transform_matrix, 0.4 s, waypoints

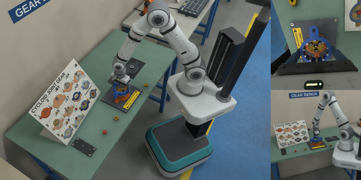R 433 -207 88, 0 0 -100, 57 -82 0, 104. Base. Camera 728 656 1199, -26 -57 -78, -91 42 0
matrix: 0.822 0.570 0.000 0.433 0.570 -0.822 -0.003 -0.207 -0.001 0.003 -1.000 0.088; gripper: 0.104
base: 0.000 0.000 0.000

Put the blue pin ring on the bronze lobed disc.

matrix: 0.822 0.570 0.001 0.432 0.570 -0.822 -0.003 -0.208 -0.001 0.003 -1.000 0.075; gripper: 0.094
